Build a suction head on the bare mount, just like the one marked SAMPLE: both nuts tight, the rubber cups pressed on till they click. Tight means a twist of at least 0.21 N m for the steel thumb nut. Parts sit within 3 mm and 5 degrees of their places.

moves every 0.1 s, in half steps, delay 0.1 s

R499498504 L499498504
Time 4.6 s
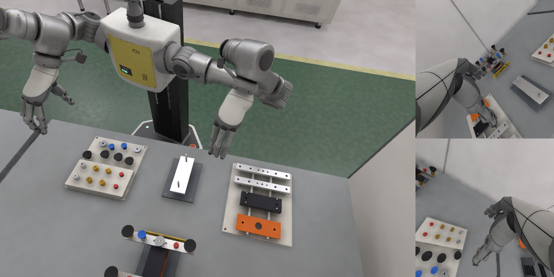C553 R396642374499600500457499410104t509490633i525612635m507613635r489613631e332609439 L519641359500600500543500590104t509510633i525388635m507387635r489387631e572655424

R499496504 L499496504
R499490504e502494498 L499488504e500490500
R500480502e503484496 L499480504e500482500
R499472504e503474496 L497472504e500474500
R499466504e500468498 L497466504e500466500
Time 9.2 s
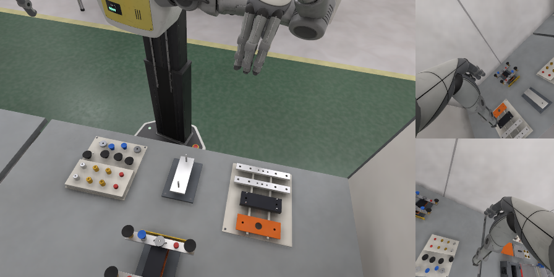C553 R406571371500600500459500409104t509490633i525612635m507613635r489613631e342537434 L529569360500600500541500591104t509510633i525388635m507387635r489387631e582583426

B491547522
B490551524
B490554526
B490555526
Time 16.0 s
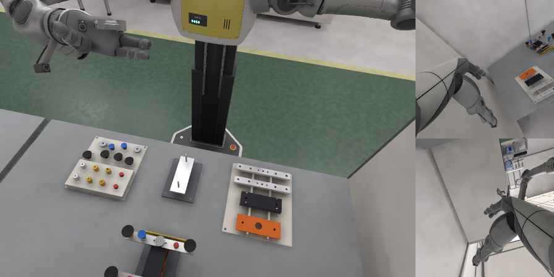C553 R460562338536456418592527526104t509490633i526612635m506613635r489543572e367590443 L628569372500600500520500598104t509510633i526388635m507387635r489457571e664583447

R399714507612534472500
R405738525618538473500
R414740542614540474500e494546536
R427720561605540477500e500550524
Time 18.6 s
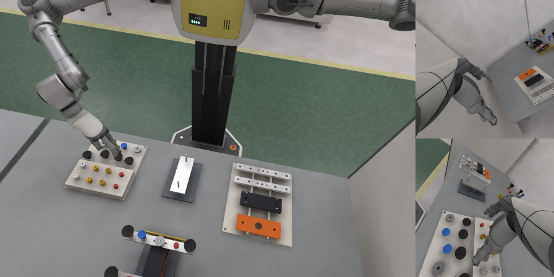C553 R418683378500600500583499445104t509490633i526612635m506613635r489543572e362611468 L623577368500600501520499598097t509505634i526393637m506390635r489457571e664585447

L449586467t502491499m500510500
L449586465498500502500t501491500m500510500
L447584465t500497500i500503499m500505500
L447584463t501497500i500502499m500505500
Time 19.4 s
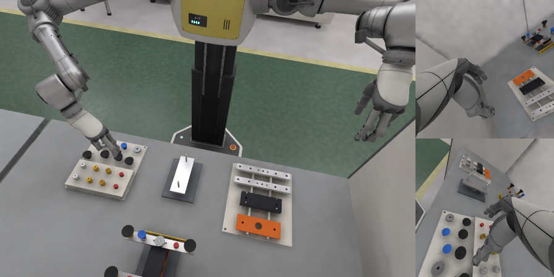C553 R418683378500600500583499445104t509490633i526612635m506613635r489543572e362611468 L600614351501600501519499598070t512492634i525405636m506406635r489457571e663583443

L447582465t500501500i500501500m501500500r501500500e482548440
L445580464t500502500i500501500m500499500r500500501
L445584464m500498500
L447586463
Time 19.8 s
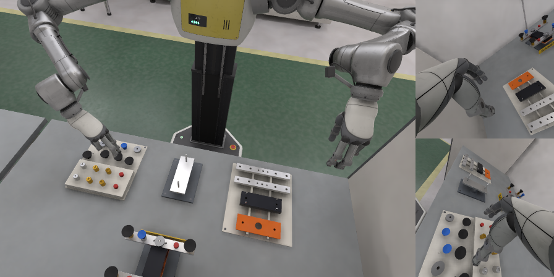C553 R418683378500600500583499445104t509490633i526612635m506613635r489543572e362611468 L588635342500600500519500598068t512491634i525407636m507407635r489457571e657596428

L447586465
L447584465496500501500
L445584464
L445584462
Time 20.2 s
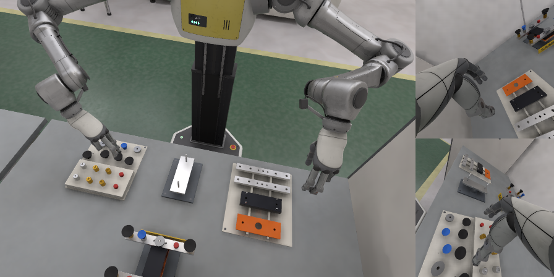C553 R418683378500600500583499445104t509490633i526612635m506613635r489543572e362611468 L578652334500600500520500598068t512491634i525407636m507407635r489457572e650612421

L446584460
L447584463
L449582463
L451580463
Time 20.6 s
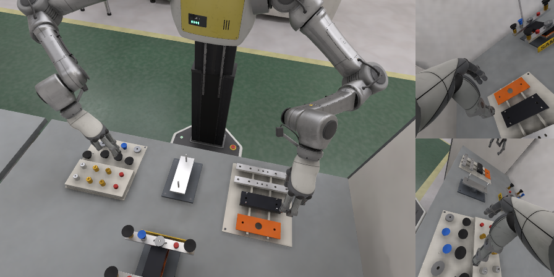C553 R418683378500600500583499445104t509490633i526612635m506613635r489543572e362611468 L566671325499600500520500598068t512491634i525407636m507407635r489457572e638628413

L455580468496500499500
L462580475
L470580485
L481578491
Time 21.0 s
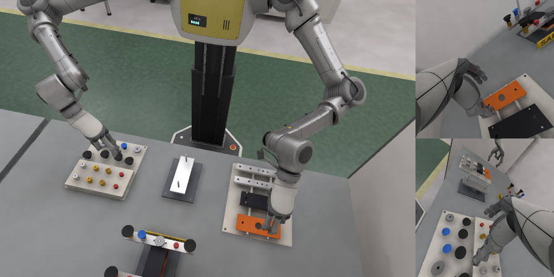C553 R418683378501600500583499445104t509490633i526612635m506613635r489543572e362611468 L557689319500600499520501598068t512491634i525407636m507407635r489457572e626640409

L490570496e473530506
L496556499
L500530500
L500510502
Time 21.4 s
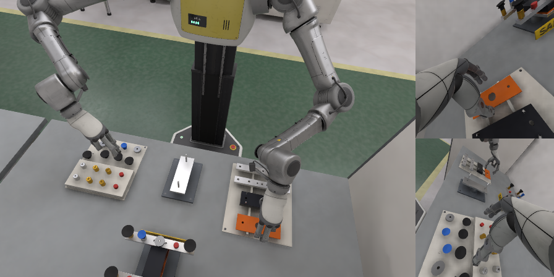C553 R418683378501600500583499445104t509490633i526612635m506613635r489543572e362611468 L555703317500600499520501598068t512491634i525407636m507407635r489457572e619646410

hold
L502498502
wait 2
L502496502
L504496503
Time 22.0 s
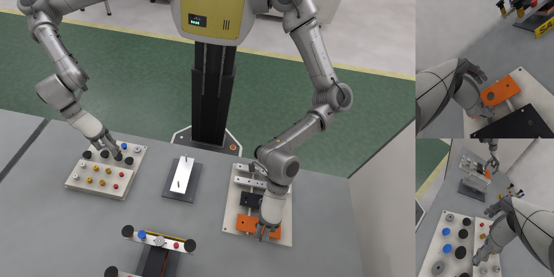C553 R418683378501600500583499445104t509490633i526612635m506613635r489543572e362611468 L555703317500600498520502598068t512491634i525407636m507407635r489457572e619647411

hold
hold
hold
L502514498
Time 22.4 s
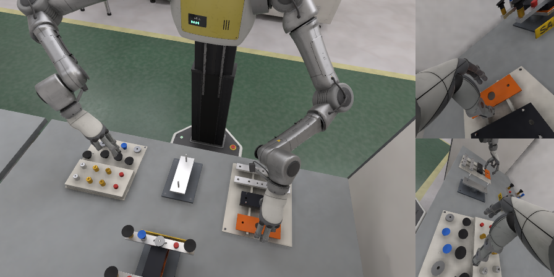C553 R418683378501600500583499445104t509490633i526612635m506613635r489543572e362611468 L555703318500600498520502598068t512491634i525407636m507407635r489457572e619647411

L503528496
L504528499
L504518503
L503512505
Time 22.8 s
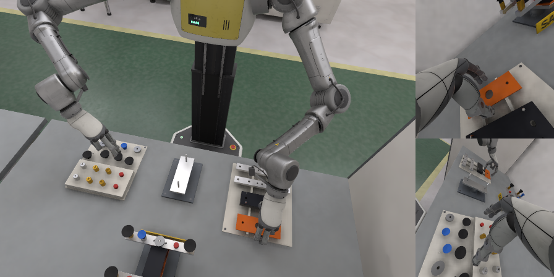C553 R418683378501600500583499445104t509490633i526612635m506613635r489543572e362611468 L556708317500600498520502598068t512491634i525407636m507407635r489457572e618649411

L502506502
L502502502
L502502502
hold
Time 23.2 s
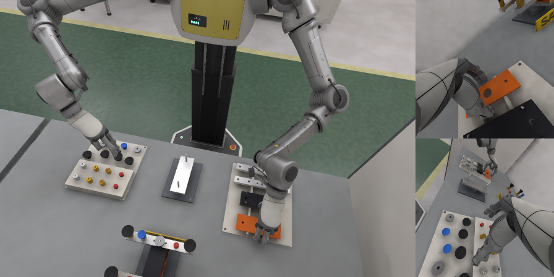C553 R418683378501600500583499445104t509490633i526612635m506613635r489543572e362611468 L556710317500600498520502598068t512491634i525407636m507407635r489457572e617649412

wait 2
Lt501496500i500503500m500503500
Lt501495500i500504500m500505500
Lt501495500i500504500m500505500
Lt501496500i500505500m500505500
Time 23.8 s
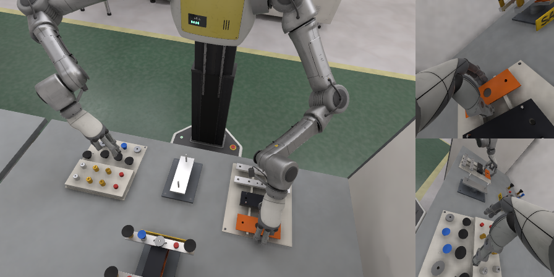C553 R418683378501600500583499445104t509490633i526612635m506613635r489543572e362611468 L556710317500600498520502598061t512487634i525410636m507410635r489457572e617650412

Lt501496500i500505500m500505500
Li500505500m500505500
Lt500501500i500505500m500501500
Lt500497500i500501500m500501500
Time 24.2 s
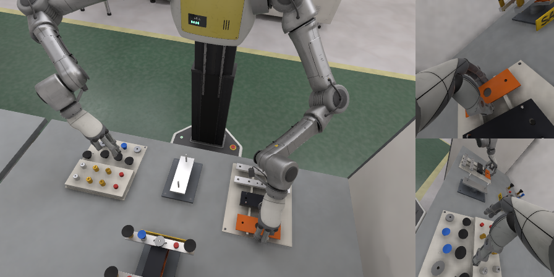C553 R418683378501600500583499445104t509490633i526612635m506613635r489543572e362611468 L556710317500600498520502598054t513485634i525415636m507415636r489457572e617650412

Lt501489499i500504499m500505499r500500498
Lt501480497i499507499m500509498r500500497
Lt501479497i499509499m500510498r500500497
Lt501479497i499511499m500511498r500500497
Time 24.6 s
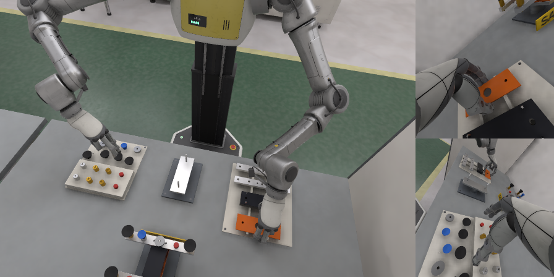C553 R418683378501600500583499445104t509490633i526612635m506613635r489543572e362611468 L556710317500600498520502598051t513483634i525416635m507415635r489457569e617650412

L502496502t501480496m500512497r500500497
L502494502t501480496r500500497
L499480504500504500500t501479496r500499497
L492456509500508500500t501479496m499511497r500499497
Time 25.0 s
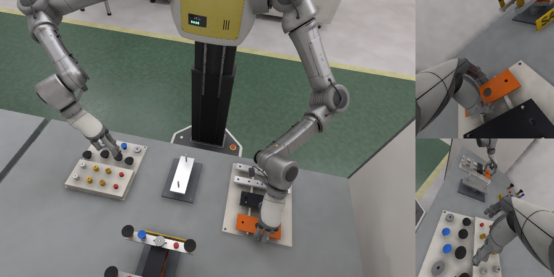C553 R418683378501600500583499445104t509490633i526612635m506613635r489543572e362611468 L556709317500600498520502598051t513483634i526416636m507416635r489456566e617649412

L477448518500516500500t501479496r500499497
L459460530500526500500t501479496r500499497
L447472536502534500500t501479497
L447480536502536500500t501479497r500499498e508474479
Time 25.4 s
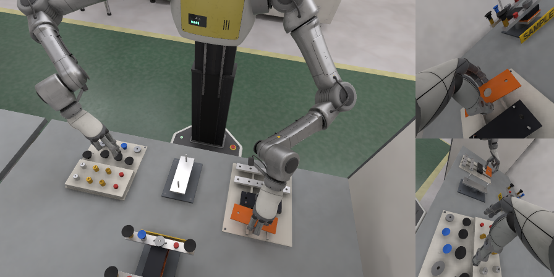C553 R418683378501600500583499445104t509490633i526612635m506613635r489543572e362611468 L549700322500600498535502594051t513483634i526416636m507416635r489455562e621645410

L448482534500536500500t501479497r500499499
L450480534502536502500t501479496r500499499
L450480534502536502500t501478496m500510498
L449484536502536500500t501478496
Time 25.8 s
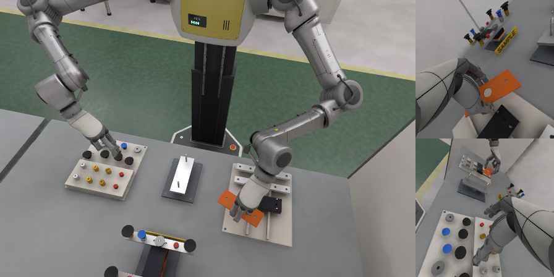C553 R418683378501600500583499445104t509490633i526612635m506613635r489543572e362611468 L536696330499600498561502579051t513483634i526416636m507416635r489454560e622639406

L447484538502536500500t501479496
L447482538502536502500t501479496
L447482538500536502500t501479496
L447482536500534502500t501479496
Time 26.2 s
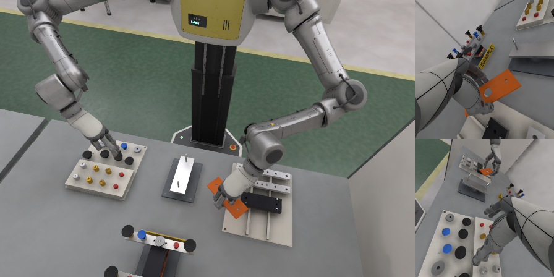C553 R418683378501600500583499445104t509490633i526612635m506613635r489543572e362611468 L526693337499600499578501562051t513483634i526416636m507416635r489454560e621636402

L447482536502534500500t501479496
L447482538502536500500t501479496
L447480538502536502500t501479496
L447480538502536502500t501479496
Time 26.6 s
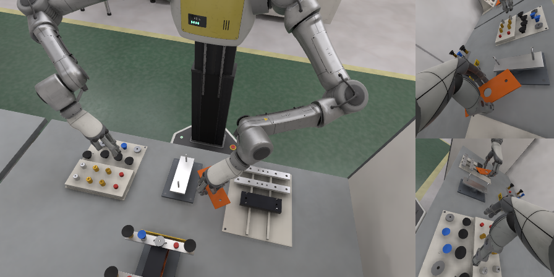C553 R418683378501600500583499445104t509490633i526612635m506613635r489543572e362611468 L514690345499600499592501539051t513483634i526416636m507416635r489454560e617632396

L448480534500536500500t501479496
L450482532500534500500t501479496
L452482534502534500500t501479496
L451482538502536502500t501479496
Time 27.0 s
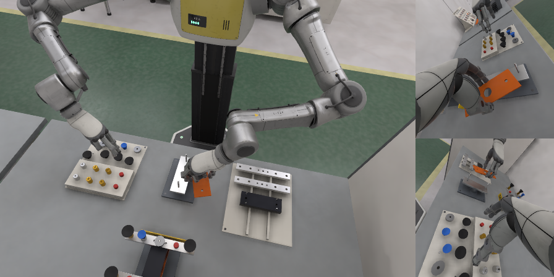C553 R418683378501600500583499445104t509490633i526612635m506613635r489543572e362611468 L503686352499600499599501513051t513483634i526416636m507416635r489454560e610628389

L451482538502534502500t501479496
L449480536500534500500t501479496
L459492530500528500500t501479496
L472512520502518500500t501479496
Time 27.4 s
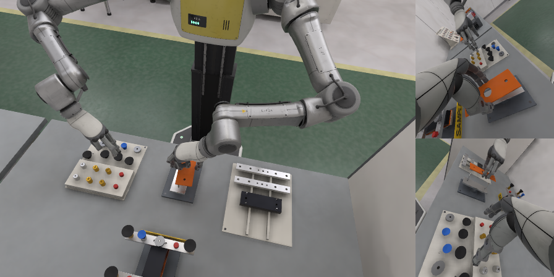C553 R418683378501600500583499445104t509490633i526612635m506613635r489543572e362611468 L491683360498600500599502487051t513483634i526416636m507416635r489454560e601624382

L488522510502510502500t501479496
R504498503 L499518504500504502500t501479496
L504512503t501479496
L502506502t501479496
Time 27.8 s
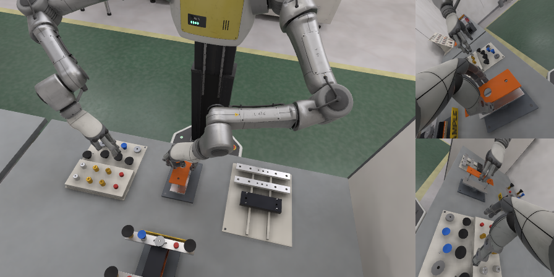C553 R418683378501600500583499445104t509490633i526612635m506613635r489543572e362611468 L489687362498600501598502480051t513483634i526416636m507416635r489454560e597625381

Lt501479496
L502500502t501479496
Lt501479496
Lt501479496
Lt501479496
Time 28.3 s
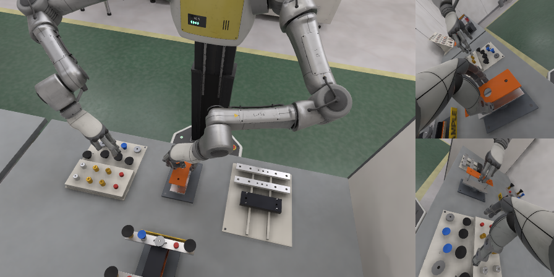C553 R417683378501600500583499445104t509490633i526612635m506613635r489543572e362611468 L489688362498600501598502480051t513483634i526416636m507416635r489454560e596626382

Lt501479496
Lt501475495i499512498m500512497
L500500502500498498500t502473494i499513498m499514497
L498500500502496498500t502472494
L498498500t502472494i499514498
Lt502472494
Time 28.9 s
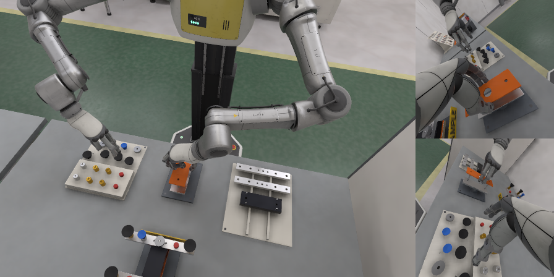C553 R417683378501600500583499445104t509490633i526612635m506613635r489543572e362611468 L488688362499600502598502482050t513483634i526416636m506416636r489454560e596626381

Lt502472494m500514496
Lt502472493
Lt502472493
L502500500t502472493
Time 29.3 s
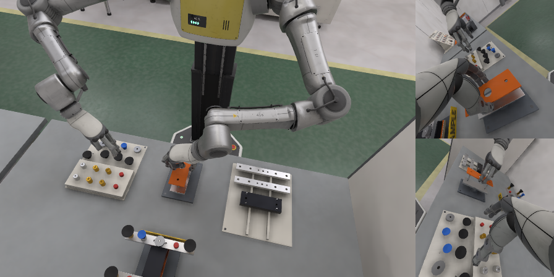C553 R418683378501600500583499445104t509490633i526612635m506613635r489543572e362611468 L488688362498600502598502482050t513483634i526417636m507416636r489454560e596626381

L500500500t502472494
L500502502t502472494
Lt502472494
L502500500t502472494
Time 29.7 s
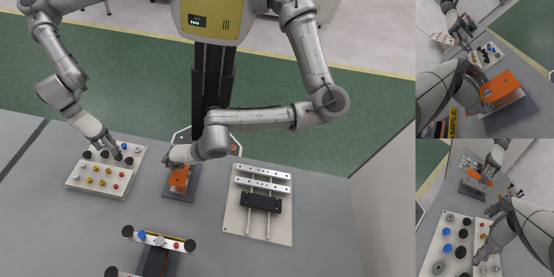C553 R417683378501600500583499445104t509490633i526612635m506613635r489543572e362611468 L488689361498600502598502482050t513483634i526417636m507416636r489454560e595626381

L504500501t502472494
Lt502472494
Lt502472494
L501500504t502472494
Lt502472494e496494497
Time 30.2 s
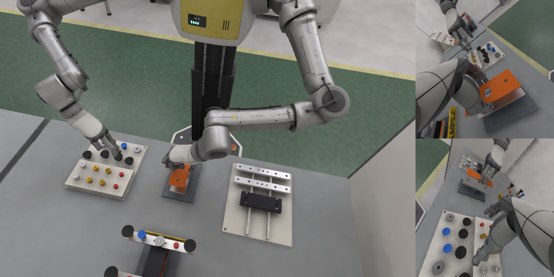C553 R417683378501600500583499445104t509490633i526612635m506613635r489543572e362611468 L488689361498600502598502482050t513483634i526417636m507416636r489454560e595626381

Lt502472494
L500500502t502472494
Lt502472494
L500500502t502471494
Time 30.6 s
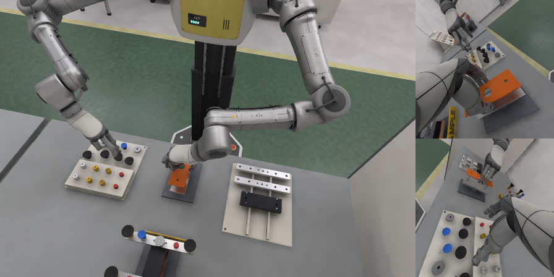C553 R418683378501600500583499445104t509490633i526612635m506613635r489543572e362611468 L488689361498600502598502482050t513483634i526417636m507417635r489454560e595626381

L500502502t502471494
L502502502t502471494
Lt502471494
Lt502471494
L502502502t502471494
Lt502471494
Lt502471494
Lt502471494
L500500502t502471494m500513497
L502500500t502471494
Lt502471494
Lt502471494m499513497
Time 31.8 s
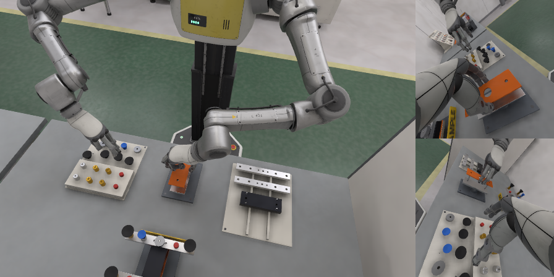C553 R418683378501600500583499445104t509490633i526612635m506613635r489543572e362611468 L488689361498600502598502482050t513483634i526417636m507417635r489454560e595626381

L501498504t503471494
Lt503471494
Lt503471494
L502500502t503471494
